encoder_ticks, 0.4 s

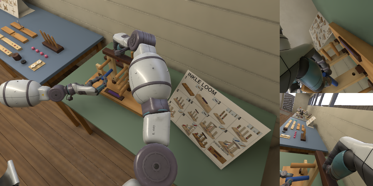R joints 132 -7 -78 51 116 -54 -21, 801 413 1082, -10 34 -94, 24 92 31, 0, tips 14 62 148, 26 67 156, 9 56 79. L joints 141 99 -122 127 -64 -15 54, 692 449 933, 96 27 -2, -27 96 -1, 6, tips 21 -42 153, 33 -67 154, 9 -71 154. Torso joints 282. Base. Camera 479 -179 1637, 36 46 -81, 77 -64 -3
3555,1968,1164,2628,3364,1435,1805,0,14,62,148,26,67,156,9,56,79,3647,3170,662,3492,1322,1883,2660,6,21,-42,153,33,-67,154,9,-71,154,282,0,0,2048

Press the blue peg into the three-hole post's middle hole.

3544,1956,1159,2610,3363,1431,1793,0,24,77,142,30,36,142,9,56,79,3647,3166,661,3486,1316,1882,2669,0,20,-58,148,32,-64,153,8,-58,149,281,0,0,2048
